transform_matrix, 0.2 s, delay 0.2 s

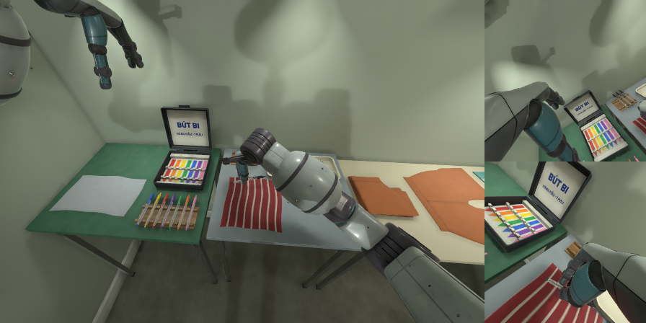R 674 36 64, -14 -3 -99, 95 28 -15, 4, tips 21 45 153, 30 69 155, 6 70 154. L 657 344 482, 0 0 -100, -100 0 0, 119, tips 21 14 152, 30 -130 154, 6 -130 154. Base. Camera 198 6 643, 70 5 -71, 7 -100 0
right matrix: -0.284 0.948 -0.142 0.674 0.959 0.282 -0.030 0.036 0.012 -0.145 -0.989 0.064; gripper: 0.004; thumb: 0.021 0.045 0.153; index: 0.030 0.069 0.155; middle: 0.006 0.070 0.154
left matrix: -0.001 -1.000 -0.001 0.657 -1.000 0.001 -0.001 0.344 0.001 0.001 -1.000 0.482; gripper: 0.119; thumb: 0.021 0.014 0.152; index: 0.030 -0.130 0.154; middle: 0.006 -0.130 0.154
base: 0.000 0.000 0.000

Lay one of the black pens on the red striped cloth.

right matrix: -0.037 0.985 -0.166 0.646 0.999 0.036 -0.010 0.022 -0.003 -0.166 -0.986 0.043; gripper: 0.000; thumb: 0.023 0.055 0.150; index: 0.030 0.063 0.153; middle: 0.007 0.067 0.153
left matrix: 0.000 -1.000 -0.001 0.656 -1.000 0.000 0.000 0.344 0.000 0.001 -1.000 0.483
